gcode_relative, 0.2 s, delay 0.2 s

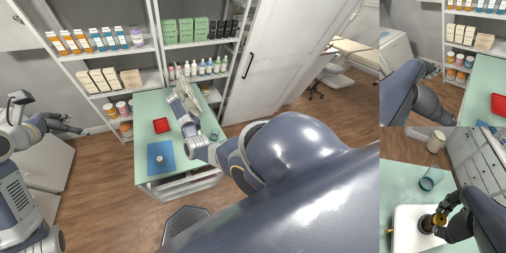R 484 -362 110, 0 0 -100, -86 -51 0, 21, tips 15 27 125, 24 63 126, 7 64 126, -10 40 66, -21 39 59. L 560 113 411, 24 -54 -81, -93 -35 -4, 96, tips 15 12 123, 21 -106 124, 4 -106 125, -13 -107 122, -28 -104 102. Base. Head -36 52. Camera 95 -45 760, 50 -37 -79, -59 -81 0

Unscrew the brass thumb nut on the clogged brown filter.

T1 G91 G1 X0.0 Y0.0 Z0.0 A0.1 B0.1 C22.7 S4.7
T1 M100 (ring) 0.0 0.0 -2.7
T1 M100 (little) 0.4 0.9 -1.1
T2 G91 G1 X-0.4 Y0.4 Z0.2
